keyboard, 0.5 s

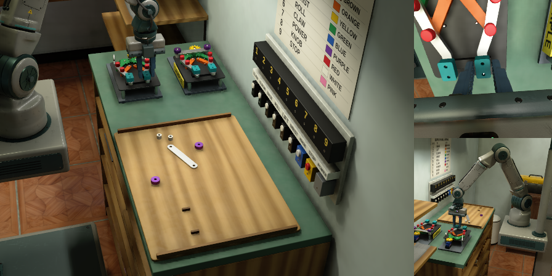R -156 957 1592, 0 100 -1, 96 0 29, 27. Base. Camera 1038, 2 60 80, 100 -3 0

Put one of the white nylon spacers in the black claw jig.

> r17 s3 e1 z5
